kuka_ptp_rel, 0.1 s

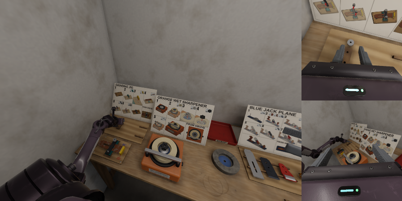R joints 20 60 10 114 -65 36 -102, 474 -190 468, 28 94 -19, 92 -32 -24, 110. L joints 1 28 27 77 -28 -37 -148, 548 587 62, 66 28 -70, 39 -92 0, 37. Torso joints 854. Base. Camera 130 45 723, 70 42 -58, 51 -86 0

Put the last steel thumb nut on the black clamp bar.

R: PTP_REL {A1 -0.05, A2 -0.01, A3 0.07, A4 0.06, A5 0.00, A6 -0.02, A7 0.03}
L: PTP_REL {A1 1.51, A2 0.60, A3 -0.70, A4 -1.96, A5 0.15, A6 0.47, A7 -0.29}
